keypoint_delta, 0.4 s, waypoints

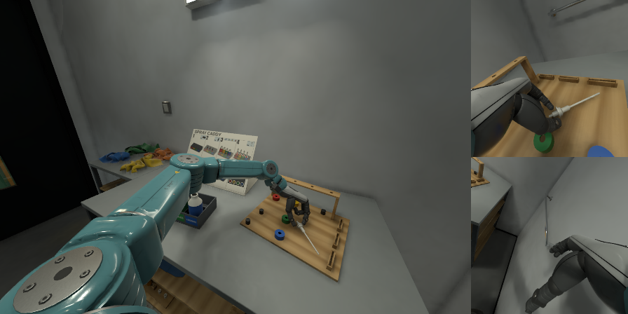R 405 141 -314, 0 100 0, 82 0 57, 96, tips 15 -12 123, 21 106 124, 4 106 125. L 229 425 457, 7 93 -37, -98 0 -18, 11, tips 15 -28 124, 15 -66 125, 7 -43 74. Base. Head 55 21. Camera 452, 0 35 94, 100 0 0

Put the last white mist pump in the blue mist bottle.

R500500500t500500500i500500500m500500500 L500501500506499501493499499t500495500i500504500m499500500 B500500500 E499500
